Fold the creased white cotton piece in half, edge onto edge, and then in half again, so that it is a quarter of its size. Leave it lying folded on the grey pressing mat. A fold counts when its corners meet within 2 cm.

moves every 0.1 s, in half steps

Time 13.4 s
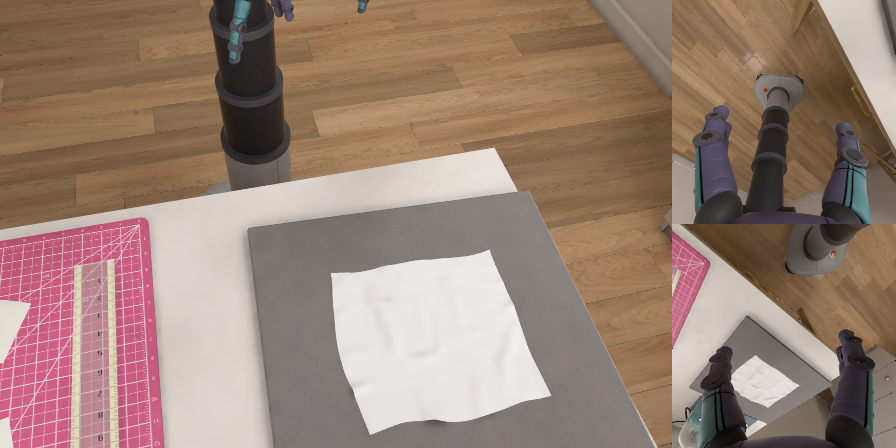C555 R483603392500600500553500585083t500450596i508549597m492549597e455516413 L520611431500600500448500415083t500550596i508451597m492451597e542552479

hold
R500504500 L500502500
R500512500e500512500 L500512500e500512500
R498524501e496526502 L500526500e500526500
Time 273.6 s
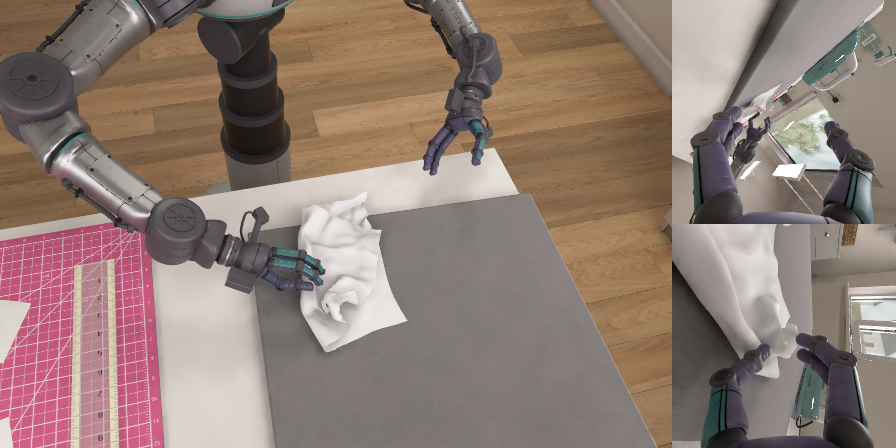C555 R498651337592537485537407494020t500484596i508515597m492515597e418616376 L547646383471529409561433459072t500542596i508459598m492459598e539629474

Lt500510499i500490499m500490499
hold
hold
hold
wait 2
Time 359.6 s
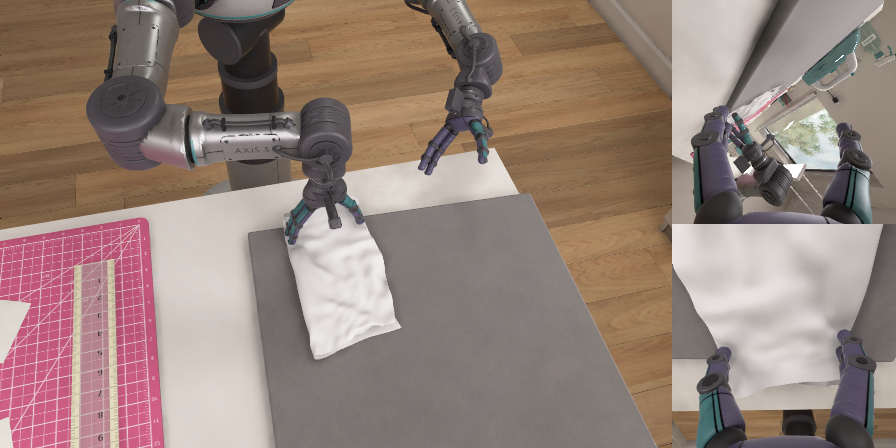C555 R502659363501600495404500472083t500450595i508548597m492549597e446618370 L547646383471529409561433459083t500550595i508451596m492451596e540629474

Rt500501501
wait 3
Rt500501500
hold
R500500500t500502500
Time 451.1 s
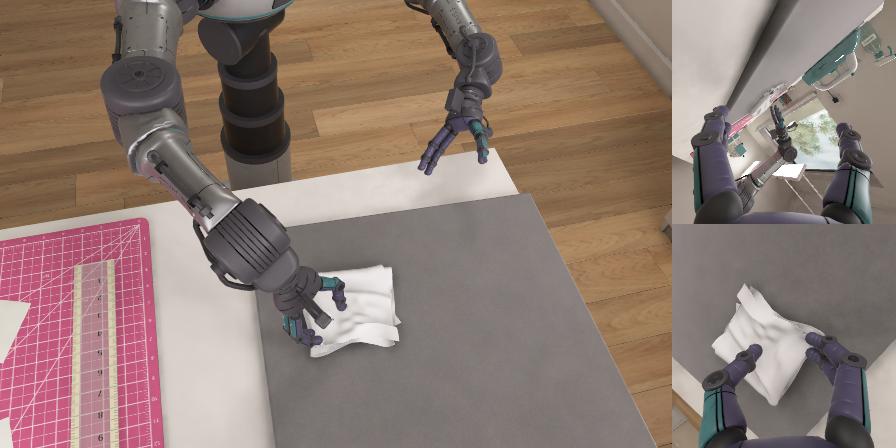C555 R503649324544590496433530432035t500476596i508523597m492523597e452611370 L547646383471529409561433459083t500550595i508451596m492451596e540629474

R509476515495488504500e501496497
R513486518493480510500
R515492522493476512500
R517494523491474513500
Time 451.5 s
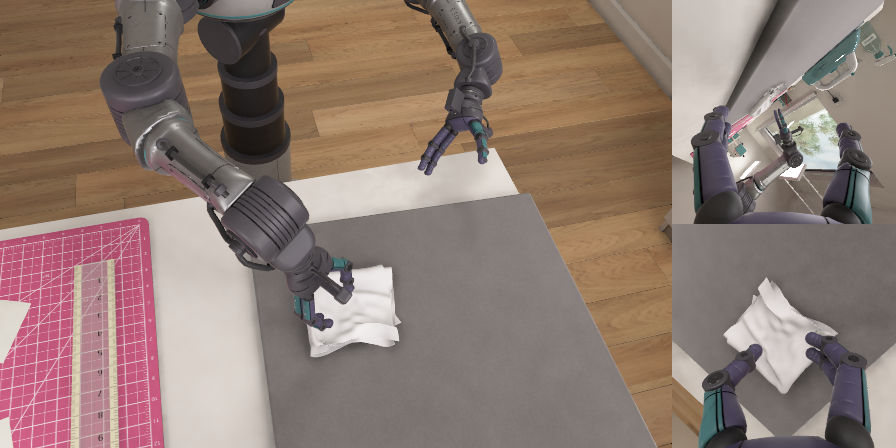C555 R506645328539592498441523423035t500476596i508523597m492523597e453609370 L547646383471529409561433459083t500550595i508451596m492451596e540629474

R518496525491474513500
R522498527491476513500
R522500529491476513500
R521500530492474511500
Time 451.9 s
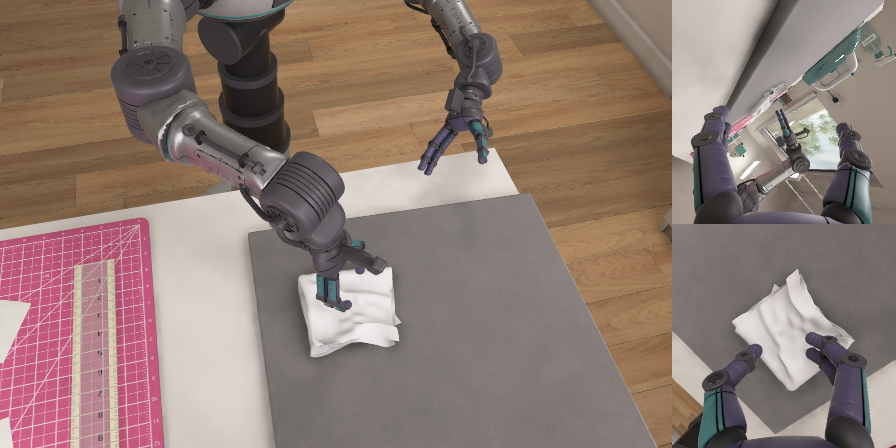C555 R510645333530596498455512412035t500476596i508523597m492523597e456608371 L547646383471529409561433459083t500550595i508451596m492451596e540629474

R521502530492476511500
R522502529493476512500
R522502527493474512500
R521506526491476513500
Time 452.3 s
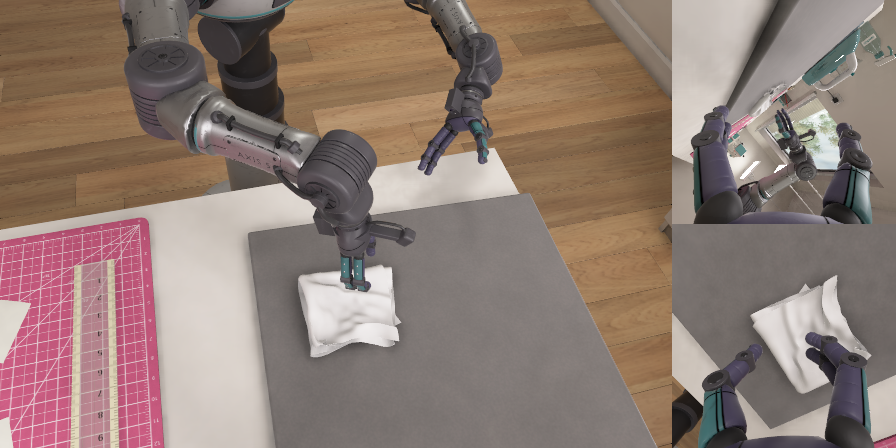C555 R515646340521598497473503404035t500476596i508523597m492523597e459607372 L547646383471529409561433459083t500550595i508451596m492451596e540629474

R520506524491476513500
R520506524491474513500
R517508523493476512500
R516510519493476512500
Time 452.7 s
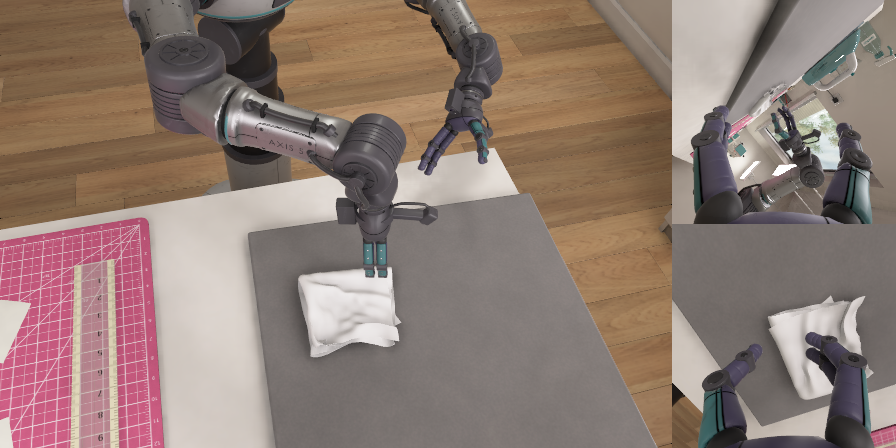C555 R519647345512599493491494401035t500476596i508523597m492523597e464606373 L547646383471529409561433459083t500550595i508451596m492451596e540629474

R512510516490476511500
R510508513490476511500
R507510510493474512500
R505512506493476512500e511512506
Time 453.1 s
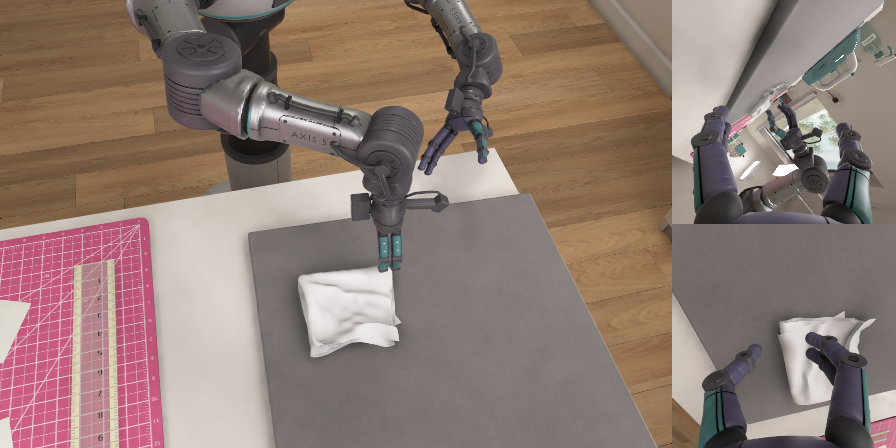C555 R521650348505599488512487401035t500476596i508523597m492523597e468606375 L547646383471529409561433459083t500550595i508451596m492451596e540629474

R502506504494486507500e505508502
hold
hold
hold
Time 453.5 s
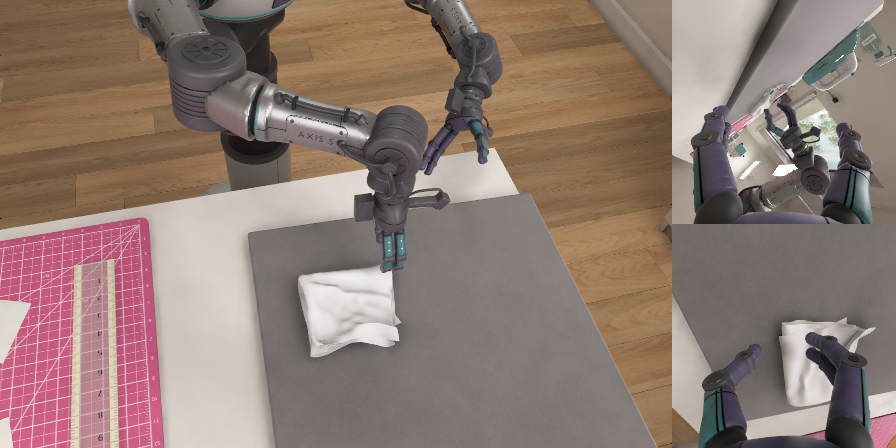C555 R521650348503599486518485403035t500476596i508523597m492523597e469607375 L547646383471529409561433459083t500550595i508451596m492451596e540629474

R501506497504500500500
R499512494510500502500
R497516495510500502500
R498518496510500502500
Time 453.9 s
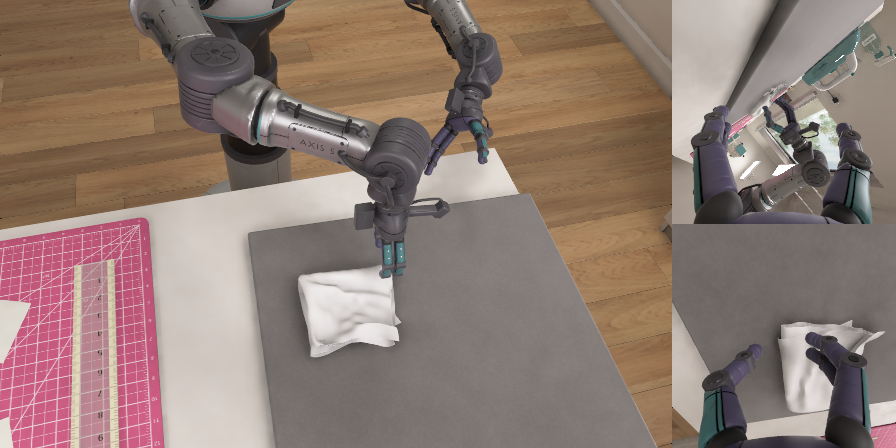C555 R521653347502600491518491402035t500476596i508523597m492523597e471609376 L547646383471529409561433459083t500550595i508451596m492451596e540629474

R498520496510500502500
R499522498510500502500
R500518500
R499512503502500499500
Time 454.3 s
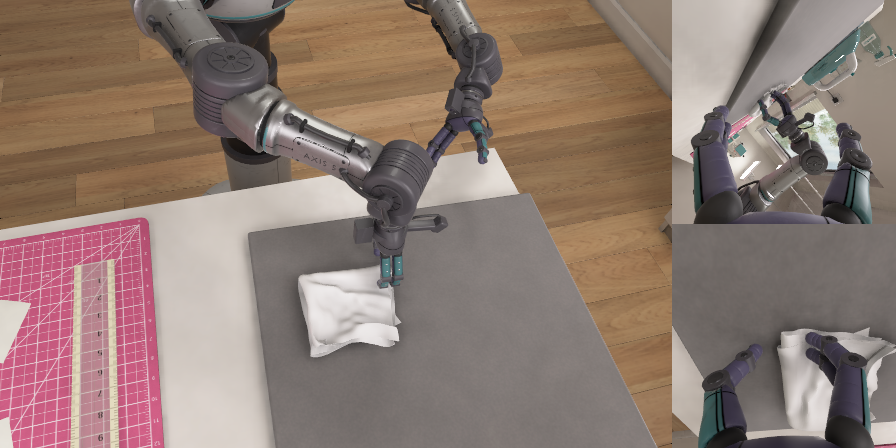C555 R521657347500600497518497402035t500476596i508523597m492523597e474611377 L547646383471529409561433459083t500550595i508451596m492451596e540629474

R499506507
R500500509
R501498511
R499500512
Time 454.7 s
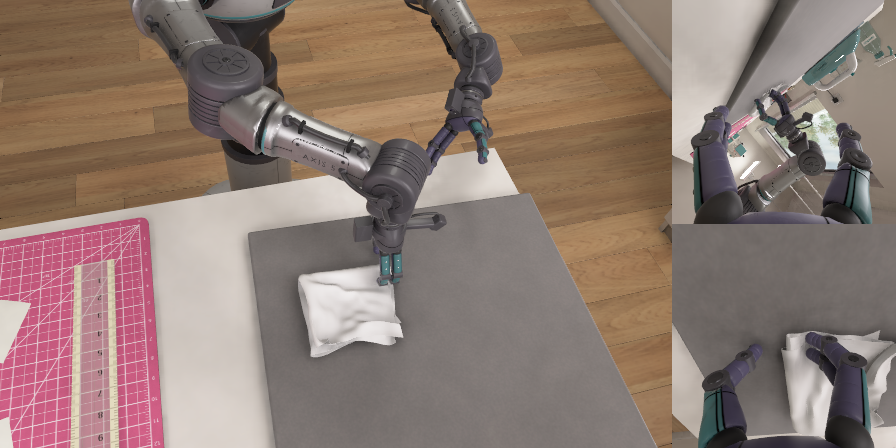C555 R521658349501600498518497402035t500476596i508523597m492523597e473611376 L547646383471529409561433459083t500550595i508451596m492451596e540629474

hold
R499500503
hold
hold
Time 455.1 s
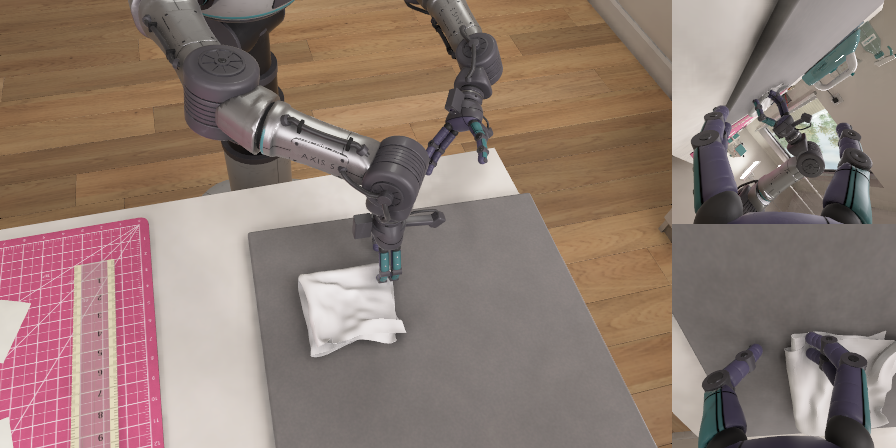C555 R521658349501600498518497402036t500476596i508523597m492523597e472611376 L547646383471529409561433459083t500550595i508451596m492451596e540629474

R500500500499500512500
R501500502497500521500
R499500507496500515500
R496500511498500505500
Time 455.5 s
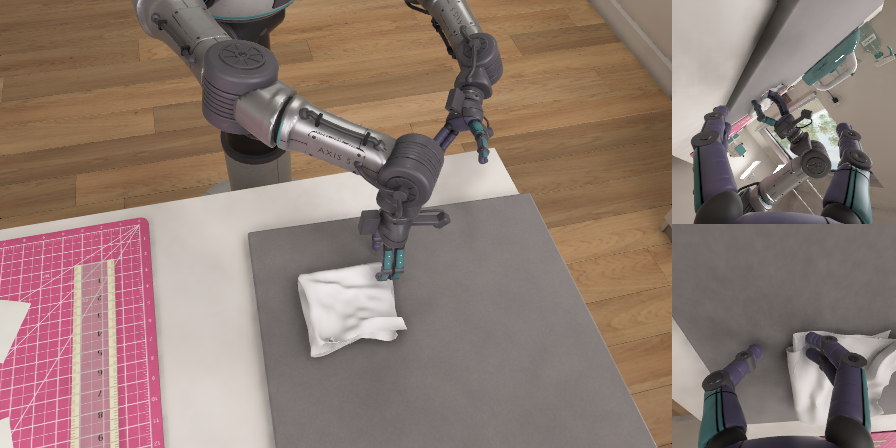C555 R521659350490599495519497402036t500476596i508523597m492523597e477611379 L547646383471529409561433459083t500550595i508451596m492451596e540629474

R494498511
R496498511
R499498507
hold
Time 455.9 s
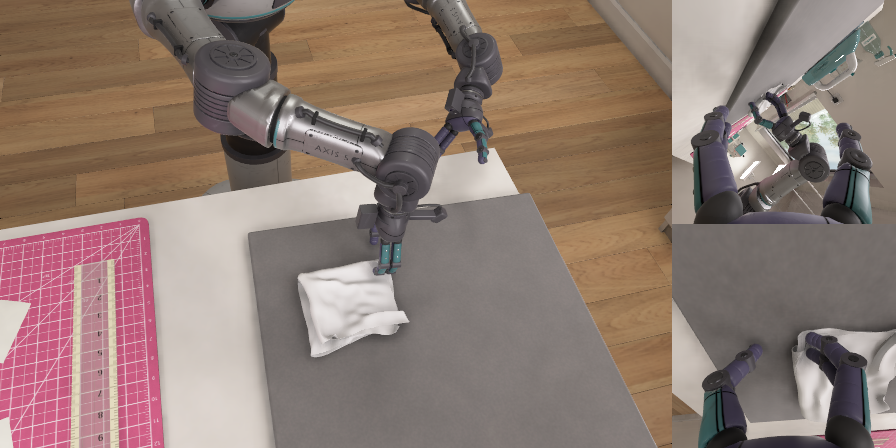C555 R520658352490599496518497402036t500476596i508523597m492523597e474611377 L547646383471529409561433459083t500550595i508451596m492451596e540629474

hold
hold
R501492497
R501482497
R501476497
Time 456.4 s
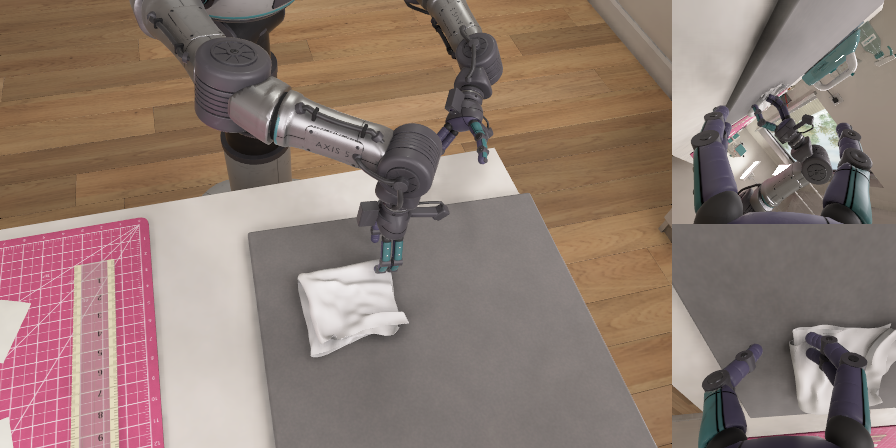C555 R520656352490599496518497402036t500476596i508523597m492523597e475610378 L547646383471529409561433459083t500550595i508451596m492451596e540629474

R500474496500502500500
R501476493498514496500
R500482491497526493500
R496486486494532492500
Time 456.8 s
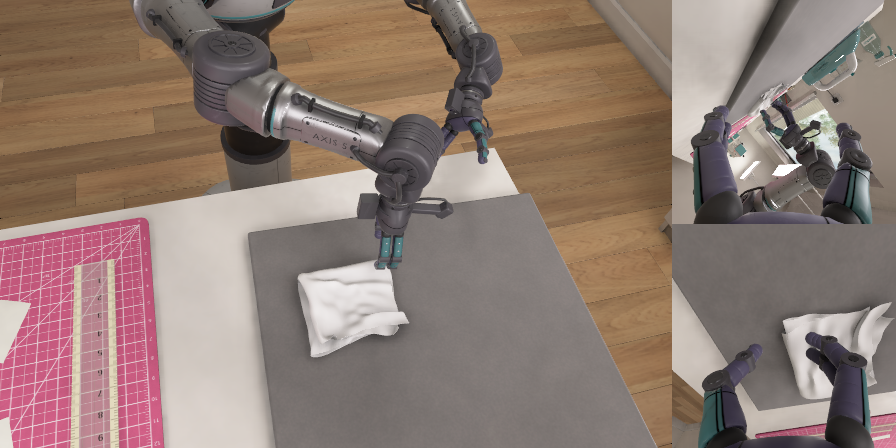C555 R520651350493600495505495400036t500476596i508523597m492523597e475607378 L547646383471529409561433459083t500550595i508451596m492451596e540629474

R496488482494532492500
R494490478496532491500
R493490477496532491500e496502495
R493492475495532494500e497506499
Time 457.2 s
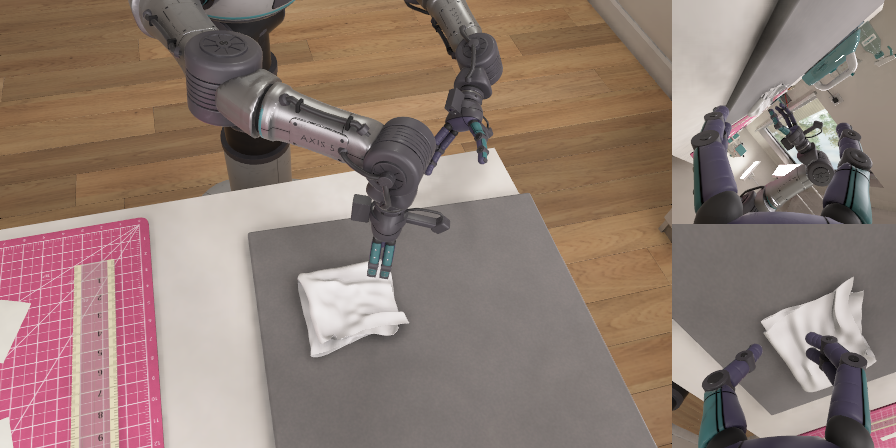C555 R519649345498600492479492402036t500476596i508523597m492523597e473607377 L547646383471529409561433459083t500550595i508451596m492451596e540629474

R492496473495534494500
R490498474494532492500
R490498474496532491500
R490500474496532491500
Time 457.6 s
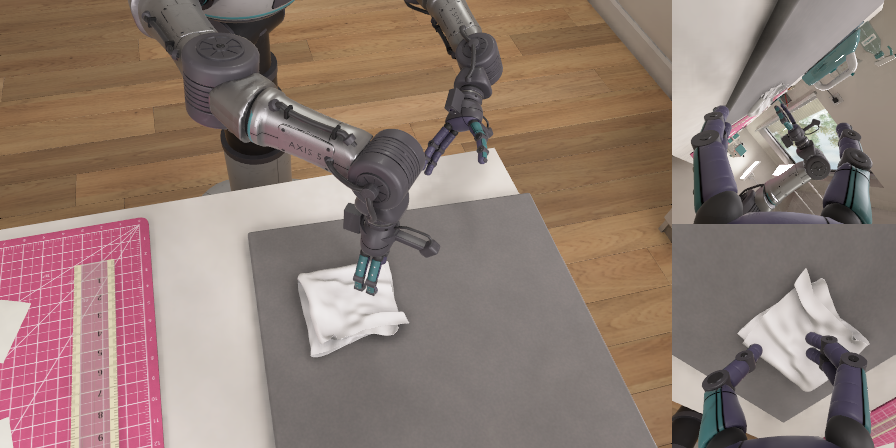C555 R517649339502599489455491411036t500476596i508523597m492523597e472607377 L547646383471529409561433459083t500550595i508451596m492451596e540629474

R491502476494532492500
R492504477494532492500
R494506478494532492500
R493508481494532492500
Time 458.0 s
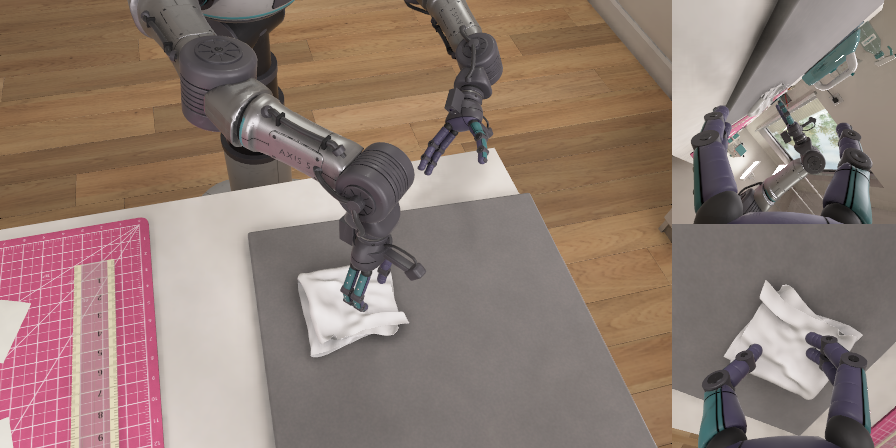C555 R516650333505599484434491426036t500476596i508523597m492523597e471608376 L547646383471529409561433459083t500550595i508451596m492451596e540629474

R495510485496532491500
R497514488496532491500
R497516495495530494500
R497518499498518496500
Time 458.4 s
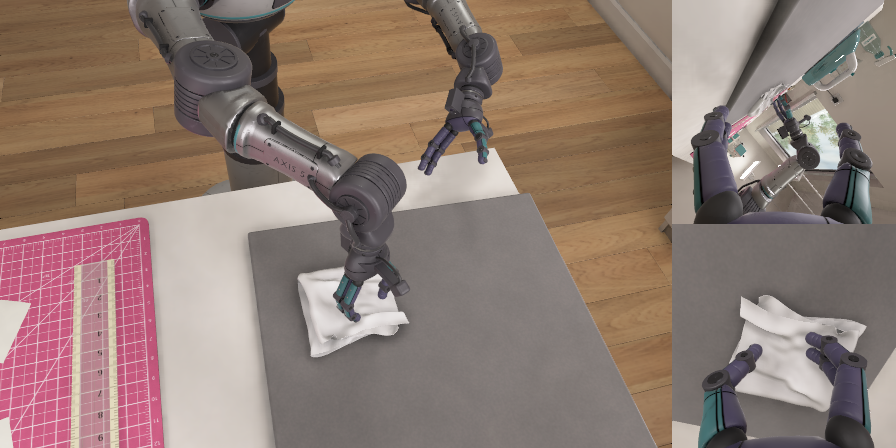C555 R515654331506598479418493443036t500476596i508523597m492523597e470609375 L547646383471529409561433459083t500550595i508451596m492451596e540629474

R499522498
R499520498
R500514500
R501508502
